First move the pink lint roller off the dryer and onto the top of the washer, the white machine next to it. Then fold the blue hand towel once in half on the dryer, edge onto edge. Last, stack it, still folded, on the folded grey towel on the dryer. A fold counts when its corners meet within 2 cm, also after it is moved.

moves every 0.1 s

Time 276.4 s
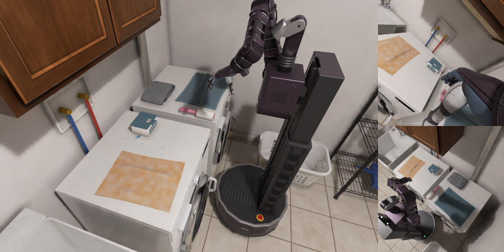C542 R535623445500600500405500531081t513490603i518589604m503590605r489590602l476588586e579557499

hold
hold
R499500500500498499500
R499499500500495496500
R497498500499491494500
R496496501498487492500
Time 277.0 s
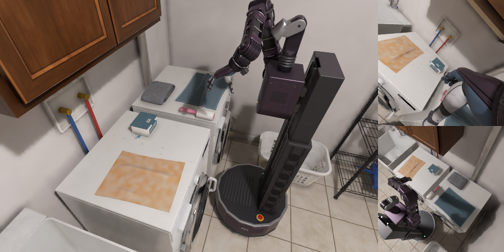C542 R535622445505600500403505524081t513490603i518589604m503590605r489590602l476588586e577558502

R493496502498483490500e484509523
R491495504497479489500e481512527
R488495507496476489500e479516531
R485495511494473490500e476522537
R481496516493471491500e475527540
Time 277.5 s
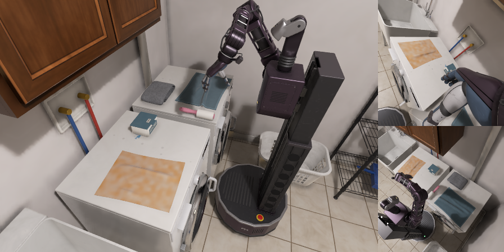C542 R530620449523597499404522485081t513490603i518589604m503590605r489590602l476588586e567564515

R477498520491469493500e475532542
R473501525489469496500e477536543
R470506530488469499500e479542543
R467511535487470502500e483546543
R466516540487472505500e487548541
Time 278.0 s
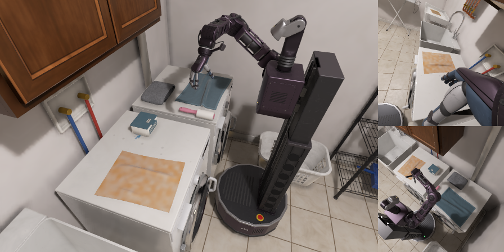C542 R516622462528596494425518437081t513490603i518589604m503590605r489590602l476588586e556583535

R466523543487474508500e492549539
R467529546487477511500e496550537
R469535548488480513500e501551535
R472538549490483515500e504549531
R476540547492486515500e508545527
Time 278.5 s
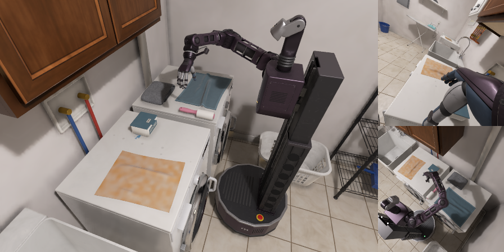C542 R500637485514597482450491414081t513490603i518589604m503590605r489590602l476588586e555607553

R480542545494489515500e511541524
R485541542496491514500e512537520
R490539538497493512500e513532517
R493534533498495511500e512527514
R495529527499497509500e510520511
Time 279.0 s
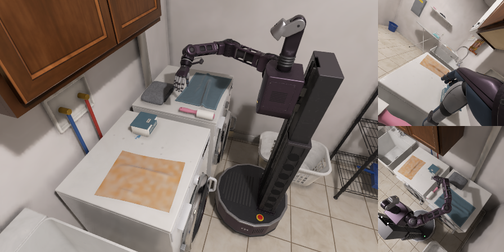C542 R493656504497597475464476410081t513490603i518589604m503590605r489590602l476588586e560624562

R497523520500498507500
R499516513501498505500
R500507506
hold
hold
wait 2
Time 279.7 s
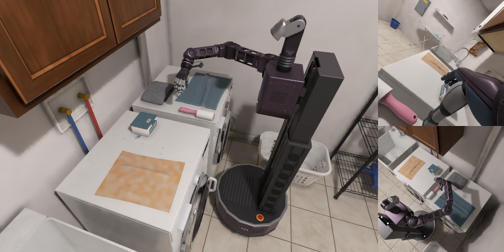C542 R492661509491597476468474409081t513490603i518589604m503590605r489590602l476588586e563628564

hold
R501499498
hold
R501499498
R501499498
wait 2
R501502499
R501508499e500508501
R501517499e500517501
R500523499e500525500
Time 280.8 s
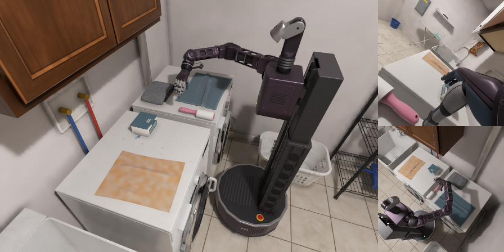C542 R493664509492597476468474409081t513490603i518589604m503590605r489590602l476588586e563631564

R500524499e500527500
R500522498e501524500
R501515498e500516500
Re500507500
hold
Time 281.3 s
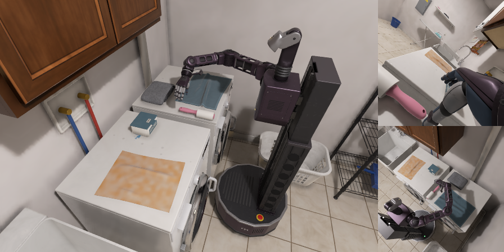C542 R493673509492597476468474409081t513490603i518589604m503590605r489590602l476588586e563641564

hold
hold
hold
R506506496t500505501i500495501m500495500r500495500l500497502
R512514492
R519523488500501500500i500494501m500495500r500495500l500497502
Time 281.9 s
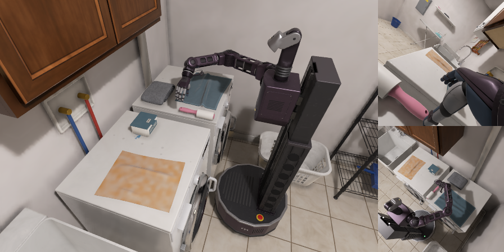C542 R494675508491597476468474409080t513493604i518585605m503586605r490586602l476586587e564642565

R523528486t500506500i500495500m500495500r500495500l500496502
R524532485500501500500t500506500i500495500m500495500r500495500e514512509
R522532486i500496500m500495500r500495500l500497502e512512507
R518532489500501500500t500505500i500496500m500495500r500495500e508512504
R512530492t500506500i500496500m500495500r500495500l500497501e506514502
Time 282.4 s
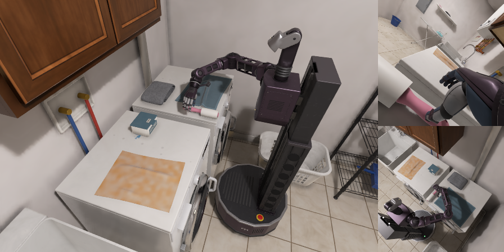C542 R504690502491597476466474409065t513501604i518578605m503579605r490579602l476581589e570647569

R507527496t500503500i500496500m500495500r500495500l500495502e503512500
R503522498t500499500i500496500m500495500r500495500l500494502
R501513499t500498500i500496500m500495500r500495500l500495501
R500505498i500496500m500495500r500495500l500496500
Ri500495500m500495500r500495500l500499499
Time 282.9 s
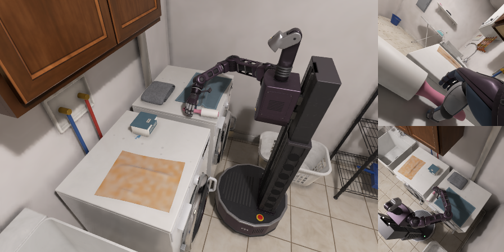C542 R506698501491597476466474410056t513503604i518572605m503571605r490571602l477570593e570651569

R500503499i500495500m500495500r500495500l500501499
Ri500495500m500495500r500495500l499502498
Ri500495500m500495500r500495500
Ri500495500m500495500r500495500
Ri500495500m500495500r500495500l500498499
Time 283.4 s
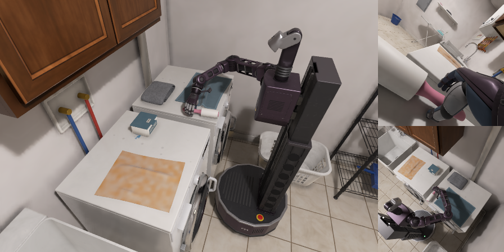C542 R506698501491597476466475409048t513503604i517564605m504564605r490564602l477570592e570651568

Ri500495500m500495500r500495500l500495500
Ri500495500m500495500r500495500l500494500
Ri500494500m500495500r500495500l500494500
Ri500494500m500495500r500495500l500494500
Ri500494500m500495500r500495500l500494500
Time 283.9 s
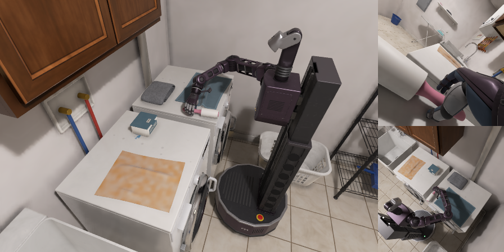C542 R506698501491597476466475409040t513503604i517556606m504556605r490556602l477562592e570651568

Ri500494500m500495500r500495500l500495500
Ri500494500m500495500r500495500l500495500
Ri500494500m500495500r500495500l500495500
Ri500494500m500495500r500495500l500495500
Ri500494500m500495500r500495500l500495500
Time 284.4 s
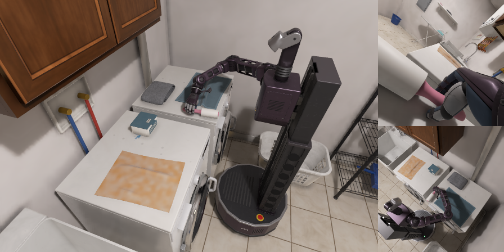C542 R506698501491597476466475409032t513503604i517547606m504549605r490549602l477554592e570651568

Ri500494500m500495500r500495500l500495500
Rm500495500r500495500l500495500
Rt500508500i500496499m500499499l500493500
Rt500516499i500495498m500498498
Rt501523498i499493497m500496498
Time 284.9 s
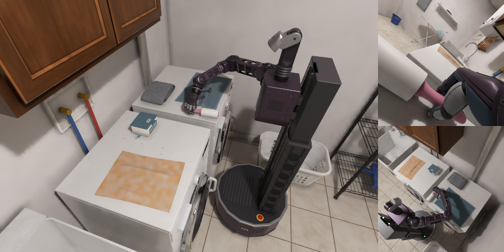C542 R506698501491597476466475409021t513508604i517539605m504544605r490543602l476545592e570651569

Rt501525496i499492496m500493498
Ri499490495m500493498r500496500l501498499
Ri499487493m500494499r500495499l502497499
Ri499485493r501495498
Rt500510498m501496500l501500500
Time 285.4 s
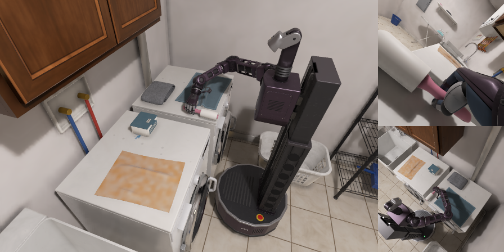C542 R506699501491597476466474410000t513523603i517536603m503535603r490538602l477543591e570652568

Rt500511498
R500495499i499489494l499500500
R500487498t501513497i499488494
R499478498
R499472497
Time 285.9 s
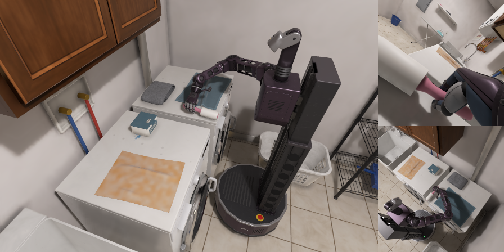C542 R506695501491597476466474410000t512522603i517537604m504533603r490538601l476544591e570650569

R498471498
R499475498
R499483498t503511498l501499500
R500491498
hold
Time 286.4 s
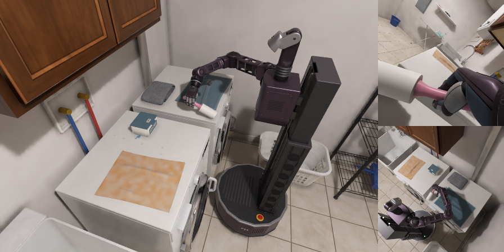C542 R505685500491597476466474410000t511523603i517537604m504533603r490538601l477543591e570645569

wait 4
R501500499
hold
hold
R500498499
R500491499
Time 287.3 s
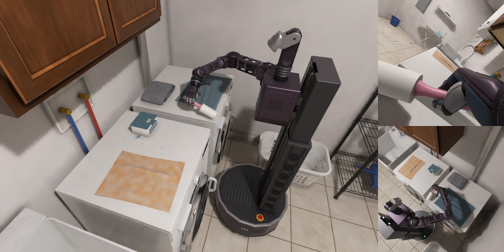C542 R505685500491597476466474410000t512523603i517536603m504533603r490538601l477543591e570645569

R500482499e498487500
R500473499500499500500
R499467499
R499465499
R499466498
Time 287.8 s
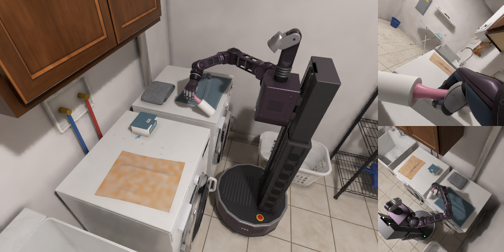C542 R505673501491597476467474409000t512524603i517536603m504533603r490538601l477543591e569639569

R499469498
R499474498
R500484499
hold
R501498499t503511497
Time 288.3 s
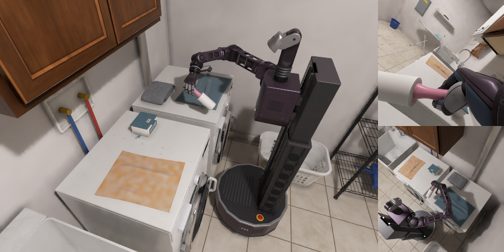C542 R504663500491597476467474409000t512524603i517536603m504533603r490538601l477543591e568635569

hold
hold
R496500489
R491501479e484495488
R484503465e475495480
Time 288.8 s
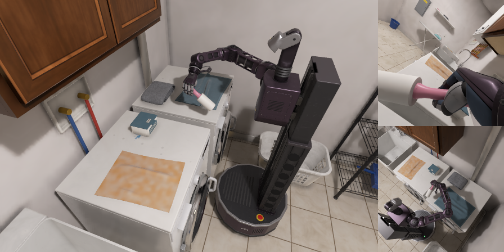C542 R503664497491597475467474409000t512524603i517536603m504533603r490538601l477543591e566634567

R480504456e471493474
R477505450500501499500
R476504448
R476503448
R477506450
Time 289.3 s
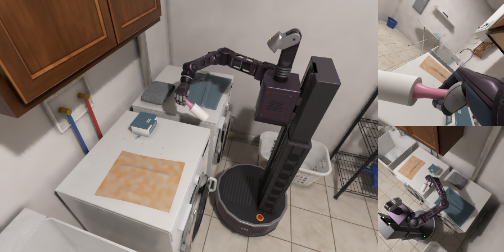C542 R492666475492597476466475409000t513524603i517536603m504533603r490538601l477543591e551632551

R478515457
R481525466e481512467
R485534480
R489538492
R491538499
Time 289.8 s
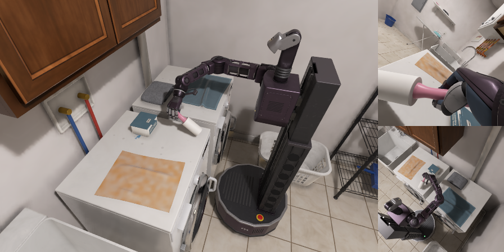C542 R483678461492597476466474409000t513524603i517536603m504533603r490538601l477543591e542640537

R491535501
R491530502
R491527503t501507499i499492495m500501500r499501500
R492524502t501502501i500495498m499502501
R494523502e499513491
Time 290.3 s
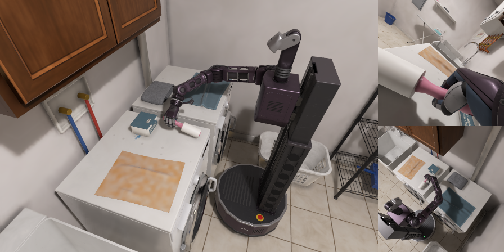C542 R478693462492597475466474410000t513524603i517534602m504534603r490538601l477543591e542651532

R496519501r500501501
R497515500t500505499
R499510500
Rr500499500
Rt500505499i501494497
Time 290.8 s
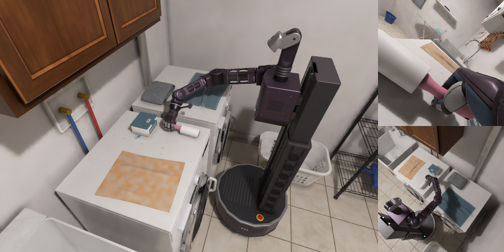C542 R477699463492597476466474410000t513523604i515534602m503535604r490539602l477543591e542654530

Rt499505499
Rt499506499
Rm500499499r500499500
hold
R500498500t500507498
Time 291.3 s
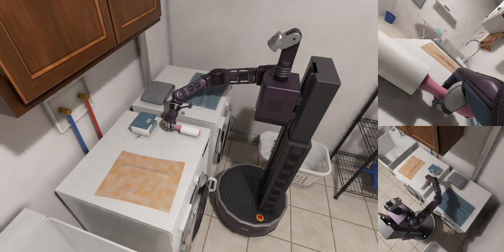C542 R477699463492597476466474410000t512524604i516534602m503534603r490538602l477543591e542654530

Rr500499500
hold
Rt501507498i500494497
hold
Rt501508498
